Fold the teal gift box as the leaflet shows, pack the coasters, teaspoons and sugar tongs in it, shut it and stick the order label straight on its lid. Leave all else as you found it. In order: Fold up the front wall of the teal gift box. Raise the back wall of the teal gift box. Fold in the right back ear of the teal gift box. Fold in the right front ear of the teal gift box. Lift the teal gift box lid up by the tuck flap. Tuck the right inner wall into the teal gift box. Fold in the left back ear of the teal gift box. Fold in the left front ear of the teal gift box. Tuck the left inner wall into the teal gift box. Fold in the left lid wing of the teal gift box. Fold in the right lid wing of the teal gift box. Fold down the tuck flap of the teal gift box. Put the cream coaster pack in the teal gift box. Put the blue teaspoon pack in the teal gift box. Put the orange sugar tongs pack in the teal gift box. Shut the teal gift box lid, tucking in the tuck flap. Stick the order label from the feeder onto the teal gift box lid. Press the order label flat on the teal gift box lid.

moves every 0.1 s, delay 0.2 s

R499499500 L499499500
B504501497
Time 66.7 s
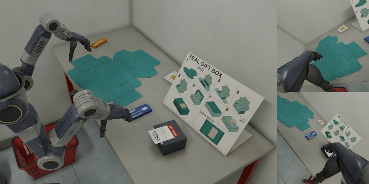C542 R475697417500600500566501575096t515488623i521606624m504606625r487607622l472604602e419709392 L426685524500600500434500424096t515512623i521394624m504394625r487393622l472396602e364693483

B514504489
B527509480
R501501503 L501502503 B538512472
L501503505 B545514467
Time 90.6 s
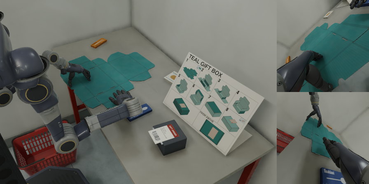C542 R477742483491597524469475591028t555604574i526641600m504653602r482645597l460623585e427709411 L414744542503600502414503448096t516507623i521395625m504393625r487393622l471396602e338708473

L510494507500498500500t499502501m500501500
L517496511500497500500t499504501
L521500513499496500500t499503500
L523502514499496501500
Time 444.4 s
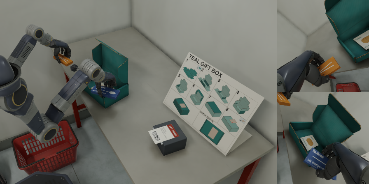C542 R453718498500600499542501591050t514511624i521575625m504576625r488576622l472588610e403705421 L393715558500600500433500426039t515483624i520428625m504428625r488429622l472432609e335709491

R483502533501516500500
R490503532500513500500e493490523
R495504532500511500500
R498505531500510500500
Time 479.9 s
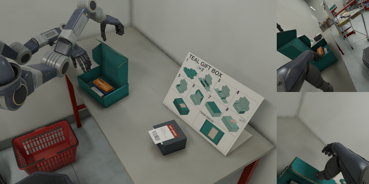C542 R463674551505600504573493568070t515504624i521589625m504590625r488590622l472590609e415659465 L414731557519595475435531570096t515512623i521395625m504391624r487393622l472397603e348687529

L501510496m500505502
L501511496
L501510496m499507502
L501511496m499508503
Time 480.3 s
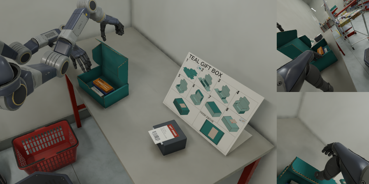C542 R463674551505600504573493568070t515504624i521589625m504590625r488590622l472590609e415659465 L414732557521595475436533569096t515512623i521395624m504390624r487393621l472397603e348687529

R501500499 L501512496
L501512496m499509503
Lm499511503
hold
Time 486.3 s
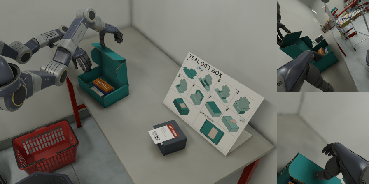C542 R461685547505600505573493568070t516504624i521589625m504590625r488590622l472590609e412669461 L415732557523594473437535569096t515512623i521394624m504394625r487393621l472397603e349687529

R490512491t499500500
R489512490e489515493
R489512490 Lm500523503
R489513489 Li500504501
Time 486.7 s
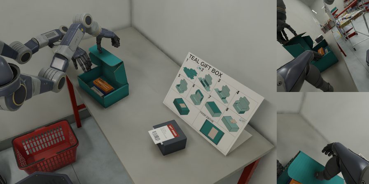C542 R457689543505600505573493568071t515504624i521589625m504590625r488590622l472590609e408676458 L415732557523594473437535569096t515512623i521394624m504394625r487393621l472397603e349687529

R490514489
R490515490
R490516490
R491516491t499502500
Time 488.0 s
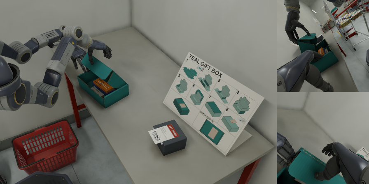C542 R447699535505600504573494568072t515502624i521589625m504590625r488590622l472590609e403687450 L415732557523594474437535569096t515512623i521397625m504395626r487393621l472397603e349686529

R498511496 Lm501520503
R497513495t500505501 Lm501519502
R496514495 L498516498
R496515495
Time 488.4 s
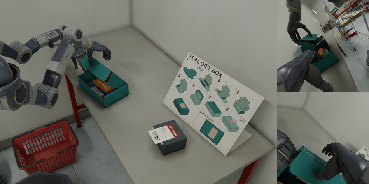C542 R445702533503600503573495568071t515503624i521589625m504590625r488590622l472590609e402689448 L415732557523594473437535569096t515512623i521398625m504395626r487393621l472397603e349686529

R496515495t499507500 Li499511502m500518502
R497516495 L497516498
R498514497t499508500 Lm500517502
R499513498
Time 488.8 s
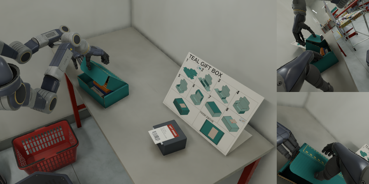C542 R443707531503600503573495568072t515503624i521589625m504590625r488590622l472590609e401692444 L415732557523594473437535569096t515512623i521398625m504396626r487393621l472397603e349686529

R500512498t499508501 Lm501516502
R501510499
Rt499509501 Lm501515501
hold
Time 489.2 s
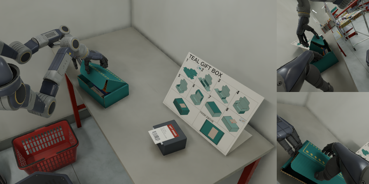C542 R442712529503600503573495568072t516502624i521589625m504590625r488590622l472590609e400694442 L415732557523594474437535569096t515512623i520399625m504395626r487393621l472397603e349686529

Rt498510500 Li500510502
Rt498511500 Lm501514502
hold
hold
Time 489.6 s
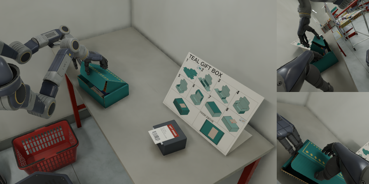C542 R442712529503600503573495568072t515503624i521589625m504590625r488590622l472590609e400694442 L415732557523594474437535569096t515512623i520398625m504395625r487393621l472397603e349686529

hold
Rt499510500 Lm501514502
hold
Lm502513502
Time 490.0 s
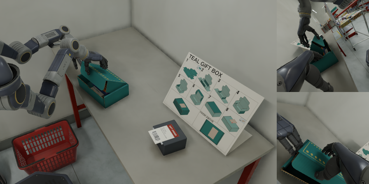C542 R442712529503600503573495568071t515504624i521589625m504590625r488590622l472590609e400694442 L415732557523594474437535569096t515512623i521398625m504395625r487393621l472397603e349686529

Li501511502
hold
Rt498508500 Li500511503
hold
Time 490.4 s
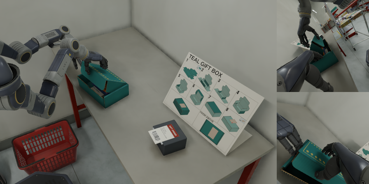C542 R442712529503600503573495568069t515505624i521589625m504590625r488590622l472590609e400694442 L415732557523594474436535569096t515512623i521398625m504395625r487393621l472397603e349686529

Lm501512503
hold
Rt499507500
Lm500513502
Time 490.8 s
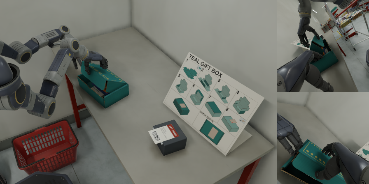C542 R442712530503600503573495568069t515506624i521589625m504590625r488590622l472590609e400694442 L415732557523594474436535569096t515512623i521397625m505394625r487393621l472397603e349686529

hold
Rt499506500
Rt499506501
hold
Rt499505501
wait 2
Rt499506500
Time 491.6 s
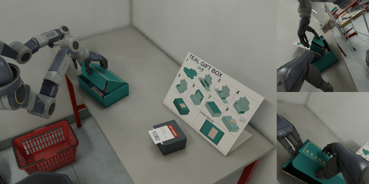C542 R442712530503600503573495568070t515504625i521589625m504590625r488590622l472590609e400694442 L415732557523594473437535569096t515512623i521397625m504394625r487393621l472397603e349686529

Lm500512502
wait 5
Rt500506499
hold
hold
hold
hold
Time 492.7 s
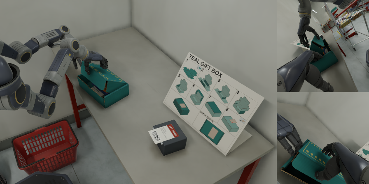C542 R442712530503600503573495568070t515504624i521589625m504590625r488590622l472590609e400695442 L415732557523594473437535569096t515512623i521397625m504394625r487393621l472397603e349686529

Rt499506501
hold
hold
Lm500511502
hold
hold
hold
hold
Rt499506501
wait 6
Rt499506500
Lm499511502
hold
hold
hold
Lm500511502
Rt499507499
hold
hold
hold
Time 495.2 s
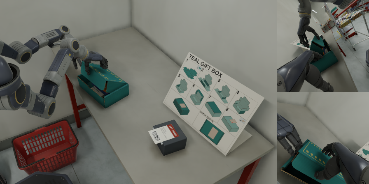C542 R442712530503600503573495568070t515505624i521589625m504590625r488590622l472590609e400695442 L415732557522594473437535569096t515512623i521397625m504394625r487393621l472397603e349686529

hold
Rt499505501
hold
Li501512502
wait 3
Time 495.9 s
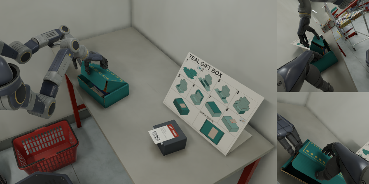C542 R442712530503600503573495568070t515504624i521589625m504590625r488590622l472590609e400694442 L415732557522594473437535569096t515512623i521397625m504394625r487393621l472397603e349686529

Lm501511503
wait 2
Li500511503
Lm500512502
Rt500505501
Lm500513502
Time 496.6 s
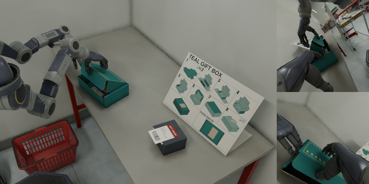C542 R442712530503600503573495568070t515504624i521589625m504590625r488590622l472590609e400694442 L415732557522594473436535569096t515512623i521398625m504392625r487393621l472397603e349686529

hold
Lm500513502
Rt500506500
Rt500507500 Lm500514502
hold
hold
hold
hold
Li500510502
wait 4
Lm501514502
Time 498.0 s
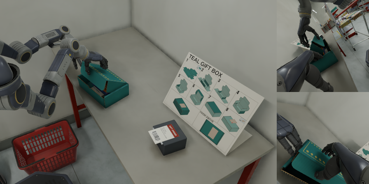C542 R442712530503600503573495568070t515504624i521589625m504590625r488590622l472590609e400695442 L415732557522594473437535569096t515512623i521399625m504393625r487393621l472397603e349686529

hold
Lm501515502
hold
hold
Rt499507500
hold
hold
hold
hold
hold
hold
hold
hold
Rt500506500 Lm501516502
hold
hold
Li499510502
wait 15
Lm501517501
hold
hold
Rt499506501
Lm501517502
hold
hold
Li500510502
hold
hold
hold
Rt500506500
hold
hold
hold
hold
hold
hold
hold
Rt499506499
Lm502517502
hold
hold
Rt500506501
Lm501517502
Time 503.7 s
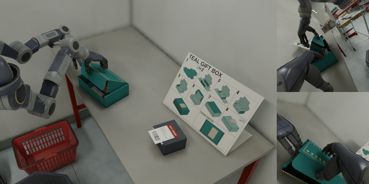C542 R442712530503600503573495568070t515504624i521589625m504590625r488590622l472590609e400695442 L415732557522594473437535569096t515512623i521399625m504393625r487393621l472397603e349686529

hold
hold
Li499510502
hold
hold
Rt499506501
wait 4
R501505500
R500508499
R500510499t500506500
R501510499
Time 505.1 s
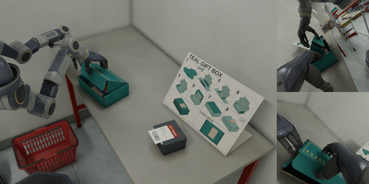C542 R442713529503600503573495568071t515504625i521589625m504590625r488590622l472590609e400695441 L415732557522594473437535569096t515512623i521399625m504393625r487393621l472397603e349686529

R501510499
R500509499t500507500
R500510499
R499511499
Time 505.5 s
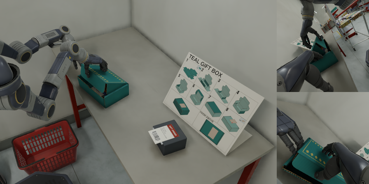C542 R441717529503600503573495568071t515503625i521589625m504590625r488590622l472590609e400696439 L415732557522594473437535569096t515512623i521399625m504394625r487393621l472397603e349686529

R499510499501500499500
R499510498502500498500
R499511498502500497500
R499510498503500497500t500508500
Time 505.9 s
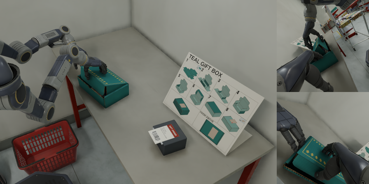C542 R440720528505600505573493568072t515503624i521590625m504591624r488590622l472590609e399698436 L415732557522594473437535569096t515512623i521399625m504394625r487393621l472397603e349686529

Rm500498502
hold
Rm501497502
Rm501497501
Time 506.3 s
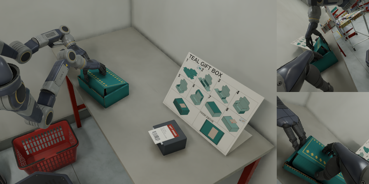C542 R440722527509599509573487567072t515503624i521590625m504591625r488590622l472590609e398700433 L415732557522594473436535569096t515512623i521399625m504394625r487393621l472397603e349686529

Rm501496501
Rt500509500
hold
Rm500495500
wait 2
Rt500510500
Rm501494500 Lm502517502
Lm502517503
hold
Rm501493501
Rt500511500
hold
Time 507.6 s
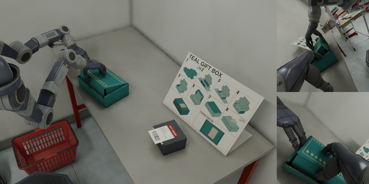C542 R440722527509599509573487567072t515503624i521590625m504591626r488590622l472590609e398700433 L415732557523594473437535569096t515512623i521399625m504394626r487393621l472397603e349686529

Lm501516502
Rm500492500
hold
hold
Rt500512500
hold
Rm501491500
hold
Lm501515501
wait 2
Rm500490499
hold
Rt499513500
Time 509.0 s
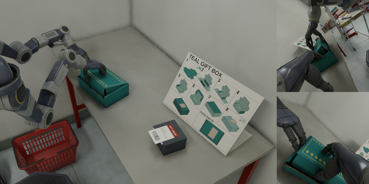C542 R440722528509599509573487567072t515504624i521590625m504591625r488590622l472590609e398700433 L415732557522594473437535569096t515512623i521399625m504394625r487393621l472397603e349686529

Rt499513501
R501504500m501490500
hold
Rt500512500
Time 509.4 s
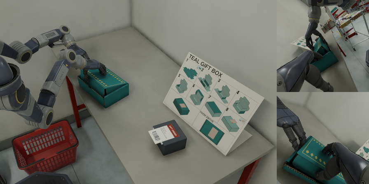C542 R440722528509599509573487568071t515504625i521590625m504590625r488590622l472590609e398700433 L415732557522594473437535569096t515512623i521399625m504394625r487393621l472397603e349686529

Rt500506500i500498500m500495500r500496500l500497500
Ri500496500m500497500r500494500l500496500
Rt501510500i500494500m500496500l500497500
Ri500494500
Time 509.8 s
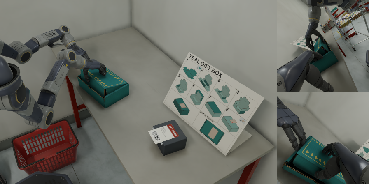C542 R440722528509599509573487567071t515504625i521588625m504590625r488587622l473586610e398700433 L415732557522594473437535569096t515512623i521399625m504394625r487393621l472397603e349686529

Rt501510500l499502499 Lm501515502
Rt500509500i500496500m500497500l499502498
Rt500507500i500497500
Rt500506500i500498500 Lm501514502
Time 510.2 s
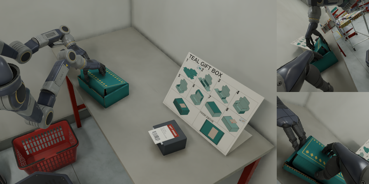C542 R440722528509599509573487568070t515504625i521587625m504590625r488584622l473583611e398700433 L415732557522594473437535569096t515512623i521399625m504394625r487393621l472397603e349686529

Rt500505500i500499500m500498500
Rt500504500l500501500
Rt500504500
Ri500499500 Li500510502
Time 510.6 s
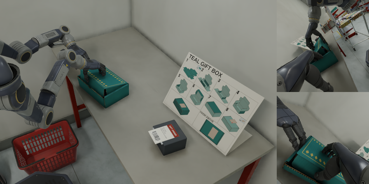C542 R440722528509599509573488568073t515502624i521587625m504591625r488584622l472585609e398700433 L415732557522594473437535569096t515512623i521399625m504394625r487393621l472397603e349686529

Rt499495501i500499500m500499500
Rt498493500i500499500m500500501
Rt497487498i500500501m500501500
Rt497483494i500501500m500501500
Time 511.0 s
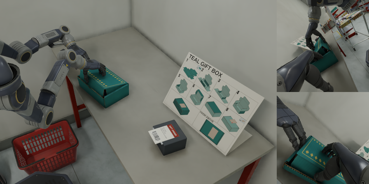C542 R440722528509599508573488568077t514496625i521587625m504590625r488584622l472585609e398700433 L415732557522594473437535569096t515512623i521399625m504394625r487393621l472397603e349686529

Rt498483494
Rt499486494i500500499
hold
hold
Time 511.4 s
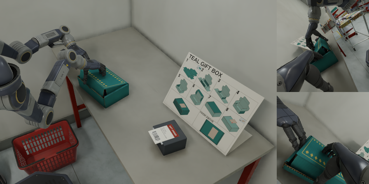C542 R440722528509599508573488568096t511478619i521588624m504591624r488584622l472585609e398700433 L415732557522594473437535569096t515512623i521399625m504394625r487393621l472397603e349686529

Rt499495497
hold
Li499510502
hold
Rt500501501i500500501
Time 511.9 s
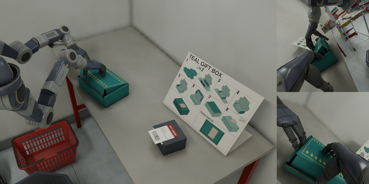C542 R440722528509599508573488568096t511474616i521588624m504591624r488584622l472585609e398700433 L415732557522594473437535569096t515512623i521399625m504394625r487393621l472397603e349686529

Rm500499500
hold
Rt500496498i500499500
Rt500496498
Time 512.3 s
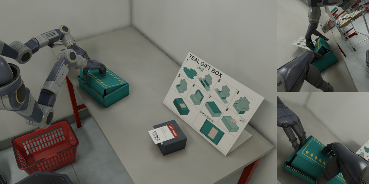C542 R440722528509599509573488567096t511476618i521588625m504591624r488584622l472585609e398700433 L415732557522594473437535569096t515512623i521399625m504394625r487393621l472397603e349686529

hold
R500504499
R500506498498500501500
R500508497498500502500
R500509497498500503500
R500509497497500503500
R500508498
R501508499498501502500
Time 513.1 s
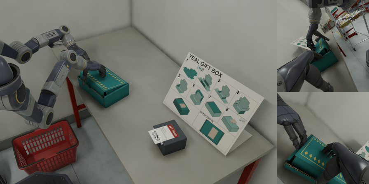C542 R439725527506600506573492568096t511475617i521589625m504591624r488584622l472585609e399700433 L415732557522594473437535569096t515512623i521399625m504394625r487393621l472397603e349686529

R501508499498501502500
R501507499497500502500
R500506499498500502500 Lm501514501
R500506499498500502500
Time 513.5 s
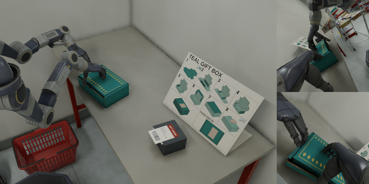C542 R439727527504600504573494568096t511475617i521588625m504591624r488584622l472585609e399700434 L415732557522594473437535569096t515512623i521399625m504394625r487393621l472397603e349686529

R500508499
Rm500500501
Lm501514502
hold
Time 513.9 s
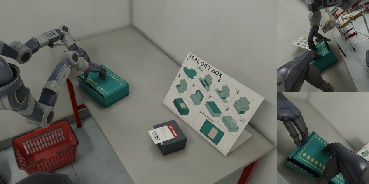C542 R439727527504600504573495568096t511475617i521588625m504591624r488584622l472585609e399700434 L415732557522594473436535569096t515512623i521398625m504393625r487393621l472397603e349686529

hold
hold
hold
Li500510502
Lm501515502
hold
hold
hold
Rm500501500
hold
hold
hold
Ri500498500
Rm500501501
Li501510502
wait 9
Lm501516502
Lm501516503
hold
hold
hold
hold
hold
Ri500497500 Li500510502
Rm500502501 Lm500516502
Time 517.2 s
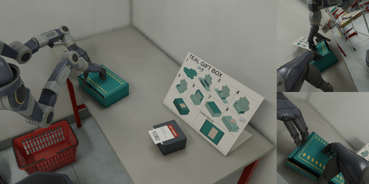C542 R439727527504600504573495568096t511474617i521588624m504591624r488584622l472585609e399700434 L415732557522594473437535569096t515512623i521399625m504394625r487393621l472397603e349686529

hold
hold
hold
Lm500515502
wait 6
R500506498
R499504498
R499503499m500502500
R500501499m500501500
R500499500i500499500m500499500
R500497500
R500494500i500501500m500498500
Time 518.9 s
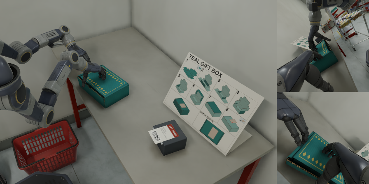C542 R439727526503600502573496568096t511474617i521587624m504593624r488584622l472585609e399700434 L415732557522594473437535569096t515512623i521399625m504394625r487393621l472397603e349686529

R500491500
R500489500
R500488501
R500487500 Li499510502
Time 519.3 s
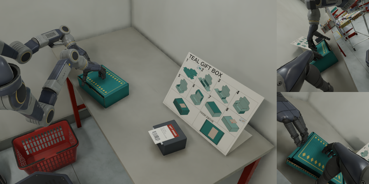C542 R439724526502600502573497568096t511474617i521587624m504591624r488584622l472585609e399699435 L415732557522594473437535569096t515512623i521399625m504394625r487393621l472397603e349686529

R500486500
R500487500
R501490500
R501493500
